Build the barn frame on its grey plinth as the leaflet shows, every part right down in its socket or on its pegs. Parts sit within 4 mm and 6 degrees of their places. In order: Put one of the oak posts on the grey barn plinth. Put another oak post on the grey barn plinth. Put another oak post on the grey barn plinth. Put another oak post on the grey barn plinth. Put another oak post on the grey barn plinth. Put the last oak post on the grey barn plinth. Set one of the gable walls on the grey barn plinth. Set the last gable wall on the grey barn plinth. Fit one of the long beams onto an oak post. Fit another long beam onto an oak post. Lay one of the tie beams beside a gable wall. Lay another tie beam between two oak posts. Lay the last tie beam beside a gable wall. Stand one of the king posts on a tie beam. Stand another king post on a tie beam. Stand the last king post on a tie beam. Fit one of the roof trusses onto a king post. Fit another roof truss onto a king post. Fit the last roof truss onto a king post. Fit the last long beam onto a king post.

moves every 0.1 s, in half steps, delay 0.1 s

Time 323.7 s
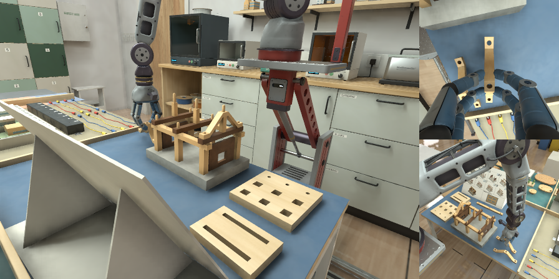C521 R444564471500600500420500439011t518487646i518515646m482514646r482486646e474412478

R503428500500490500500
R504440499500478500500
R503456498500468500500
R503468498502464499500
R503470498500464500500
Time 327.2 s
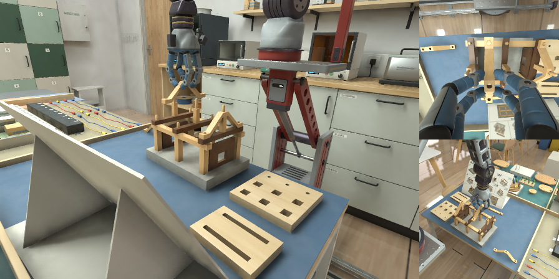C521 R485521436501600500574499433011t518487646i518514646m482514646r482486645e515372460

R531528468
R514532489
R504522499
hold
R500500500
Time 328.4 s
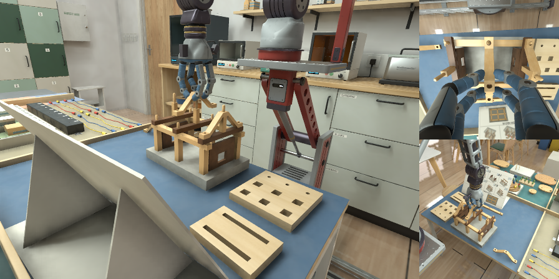C521 R492527428502600499574498433011t518487646i518514646m482514646r482486645e516376452

R500504500
R500504500
R500504500
R500504500
R500504500
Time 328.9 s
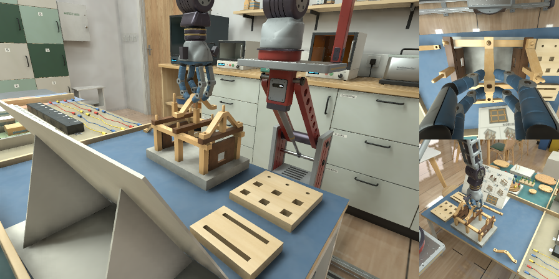C521 R492528428502600499574498433011t518487646i518514646m482514646r482486645e515377451

R500504500
R500506500
hold
R500504500
R501504502
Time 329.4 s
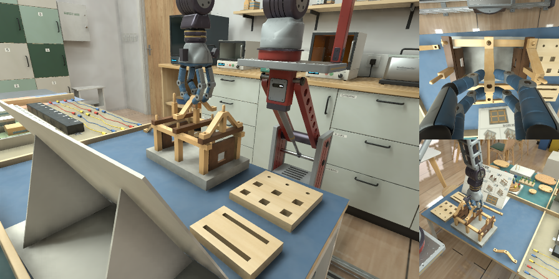C521 R492530428502600499574498433011t518487646i518514646m482514646r482486645e515378451

R501506502
R502504499
R500504497
R500504500
R498504501
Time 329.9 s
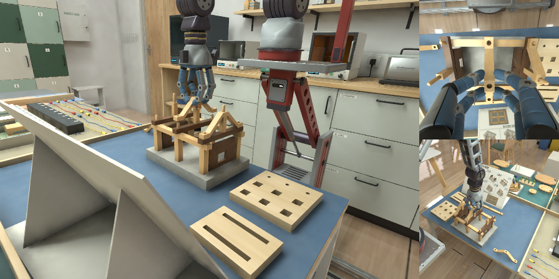C521 R492531428502600499574498433011t518487646i518514646m482514646r482486645e514379450

R500504500
R500504500
R500504500
R500504500
R500504500
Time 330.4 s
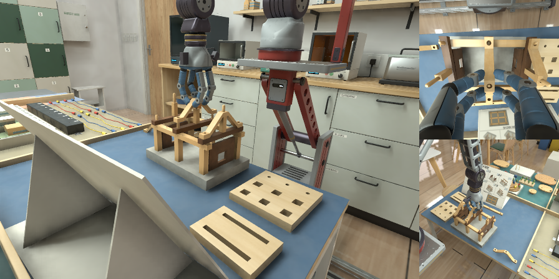C521 R492532428502600499574498433011t518487646i518514646m482514646r482486645e513380449

R500504500
R500504500
R500504500
R501504502
R501506502t500524488r500534478
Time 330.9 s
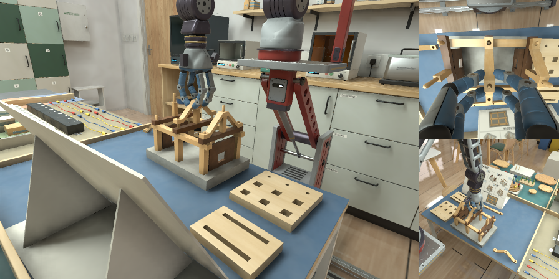C521 R492533428502600499574498433011t518487646i518515646m482514646r482486645e513380449

hold
R500504500
R500504500
R499506498
R499504498
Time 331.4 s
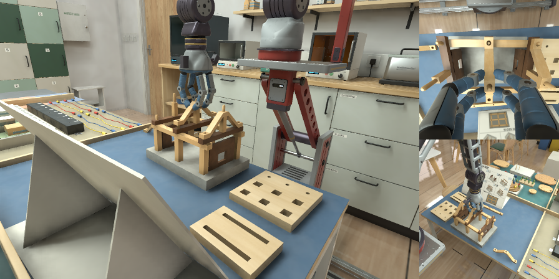C521 R492534428502600499574498433011t518487646i518515646m482514646r482487645e512381448

R502504499
R502504499
R500504500
R497504500
R497504500
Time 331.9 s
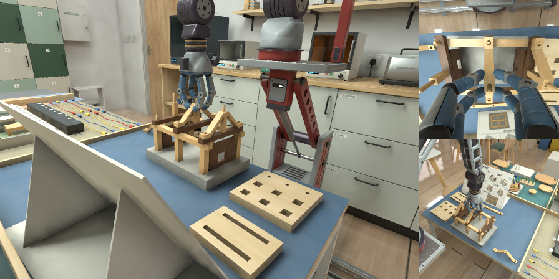C521 R492535428502600499574498433011t518487646i518515646m482514646r482487645e512382448

R500504500
R501504502
R500504500
R500504500
R500504500
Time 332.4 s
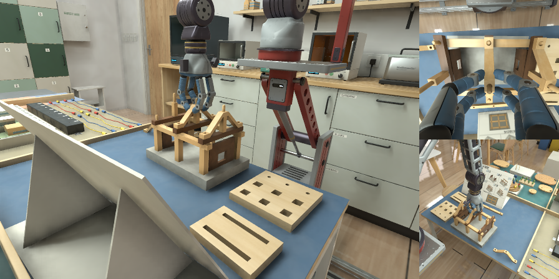C521 R492536428502600499574498433011t518487646i518515646m482514646r482487645e511383447

R500506500
R499508498
R500500500
hold
hold
hold
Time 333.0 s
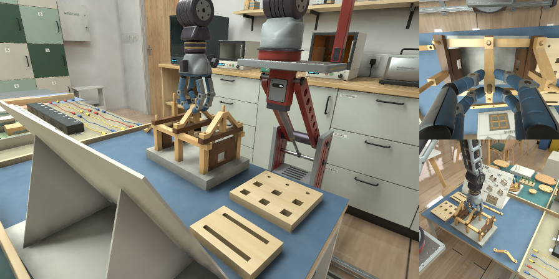C521 R492537428502600499574498433011t518487646i518515646m482514646r482486645e511383447

hold
hold
hold
R500502500
hold
R500504500
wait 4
R500500500
hold
hold
hold
R500500500
hold
hold
hold
Rt500517493i500473486m500473486r500525487
Rt500505498i500491497m500491497r500508497
Rt500499500i500500501m500500501r500500501
Ri500501500m500501500r500500499
Rr500500499
Rt500500499i500500499m500500499r500500499
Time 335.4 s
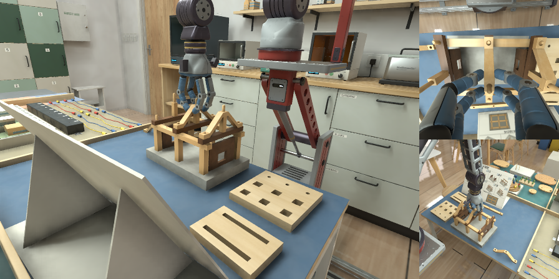C521 R492536428502600499574498433016t518485646i518517647m482516647r482484646e511383447

Rt500497499i500503499m500503499r500498499
Rt500494500i500505500m500506500r500495501
Rt500493500i500506500m500506500r500493501
Rt500496501i500503501r500496502
Rm500501500
hold
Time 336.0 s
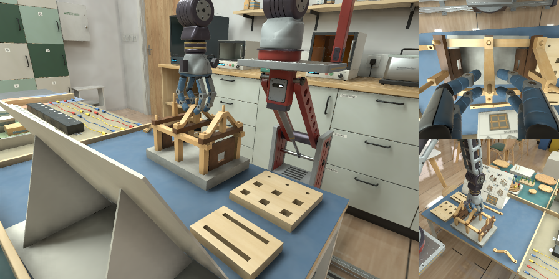C521 R492537428502600499574498433028t518478646i518522646m482522646r482478647e511383447

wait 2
R500480500
R498458501
R497436502
R494432505501504502500
R488446514503514500500
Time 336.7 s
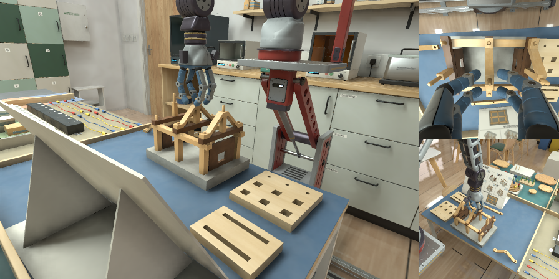C521 R492529428502600499574498432027t518478647i518522647m482522646r482478647e515378451

R483470524502526499500
R476490531500534500500
R474496535500536500500
R473500537500536500500
R473500537500536500500
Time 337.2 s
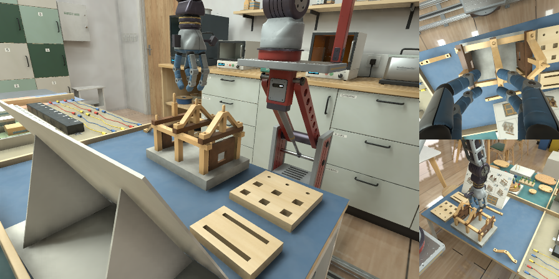C521 R487521435501600499557499418027t518478647i518522647m482522646r482478647e516372459

R474500538501536502500
R474500538501536502500
R473500537501534502500
R473500537500534500500
R474502535502536499500
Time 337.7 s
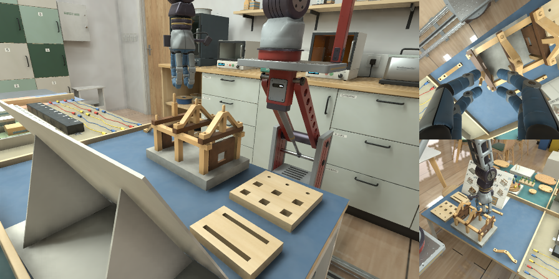C521 R480521444500600499528499404027t518478647i518522647m482522646r482478647e512372465

R474500535502536499500
R473500537501536502500
R471500538501536502500
R471502538501536502500
R471504541501534502500
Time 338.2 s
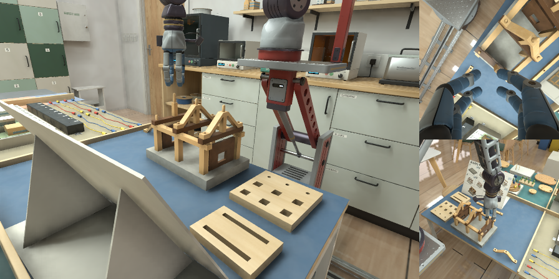C521 R473521454500600500496500400027t518478647i518522647m482522646r482478647e508372471

R467512549500534500500
R462526555500532500500
R459538561500532500500
R455546563501530502500
R455550566501530502500
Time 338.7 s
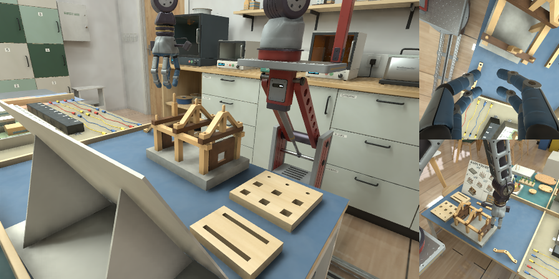C521 R464526467500600500466500406027t518478647i518522647m482522646r482478647e500377479

R458550566500530500500
R457548565500530500500
R459550561501530502500
R467560549501524502500
R477572536500516500500
